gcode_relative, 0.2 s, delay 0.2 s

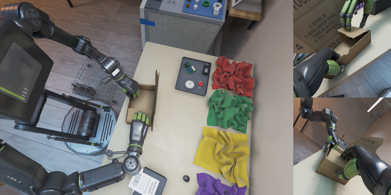R 491 -48 872, 0 60 -80, 3 80 60, 50, tips 15 14 125, 21 80 126, 4 78 125, -12 80 122, -27 82 109. L 430 91 818, 0 -19 -98, -96 28 -5, 0, tips 15 -42 124, 20 -56 125, 5 -52 124, -12 -48 121, -28 -52 109. Base. Camera 565 -213 1615, -6 37 -93, 99 12 -1

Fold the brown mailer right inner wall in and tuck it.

T1 G91 G1 X0.1 Y0.2 Z-0.6 A-0.2 B0.0 C0.0 S50.2
